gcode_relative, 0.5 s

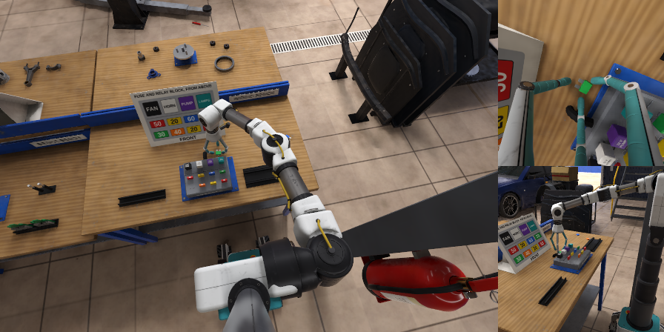R 652 48 23, -1 0 -100, -99 14 1, 46, tips 0 -30 199, 26 15 200, -25 15 200. Base. Camera 38 -15 1136, 40 -7 -91, -18 -98 0

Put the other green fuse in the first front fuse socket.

G91 G1 X0.1 Y-0.4 Z-9.8 A0.0 B-0.2 C0.2 S26.3
M100 (thumb) 0.0 9.0 -1.5
M100 (index) -11.1 -5.9 -2.7
M100 (middle) 11.9 -7.1 -2.8
